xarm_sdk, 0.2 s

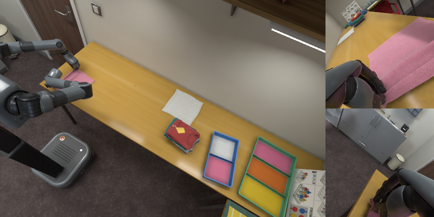R 375 158 849, 0 1 -100, 3 100 1, 0, tips 16 44 121, 24 58 125, 6 56 125, -13 51 121. L 601 150 849, 0 1 -100, 1 100 1, 0, tips 18 -44 120, 25 -59 125, 6 -58 124, -13 -54 121. Base. Camera -48 -911 2115, 48 16 -86, 48 -87 11
right.set_servo_cartesian([374.8, 158.1, 848.6, 179.4, 0.1, 178.5])
right.set_gripper_position(0)
right.move_thumb(16.4, 43.7, 121.0)
right.move_index(24.5, 57.9, 124.8)
right.move_middle(5.6, 56.1, 124.5)
right.move_ring(-12.9, 50.6, 121.3)
left.set_servo_cartesian([600.8, 150.3, 849.3, 179.4, -0.1, 179.6])
left.set_gripper_position(0)
left.move_thumb(18.0, -44.4, 120.4)
left.move_index(24.6, -59.3, 124.5)
left.move_middle(5.6, -57.8, 124.1)
left.move_ring(-13.2, -53.7, 121.3)
base.move(0.0, 0.0, 0.0)

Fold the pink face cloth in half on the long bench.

right.set_servo_cartesian([373.9, 152.6, 862.7, 178.7, 0.0, 178.6])
right.move_thumb(21.9, 72.1, 105.3)
right.move_index(22.5, 35.7, 114.7)
right.move_middle(5.6, 44.8, 119.3)
right.move_ring(-13.1, 50.4, 120.9)
left.set_servo_cartesian([600.5, 146.5, 863.0, 178.2, 0.2, 179.6])
left.move_thumb(22.0, -71.6, 105.3)
left.move_index(22.6, -37.5, 115.2)
left.move_middle(5.6, -48.1, 119.7)
left.move_ring(-13.2, -53.6, 121.3)
